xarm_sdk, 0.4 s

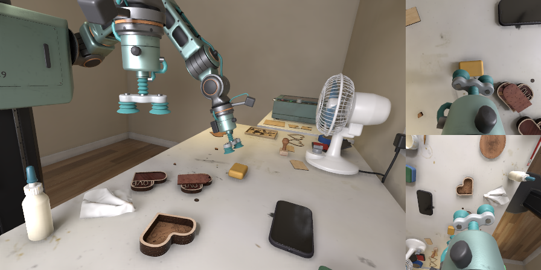R 626 -96 225, 2 5 -100, -88 -47 -4, 40. L 691 224 78, 40 -2 -92, -29 -95 -11, 40. Camera 837 -352 288, -38 88 -28, 91 42 7
right.set_servo_cartesian([626.3, -96.0, 225.2, -177.9, 2.1, -62.0])
right.set_gripper_position(850)
left.set_servo_cartesian([691.0, 224.1, 78.1, -173.2, -22.8, -19.5])
left.set_gripper_position(850)

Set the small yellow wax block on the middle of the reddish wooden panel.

right.set_servo_cartesian([626.5, -96.3, 225.0, -177.9, 2.1, -62.0])
left.set_servo_cartesian([705.0, 235.5, 59.3, -175.1, -20.5, -14.7])
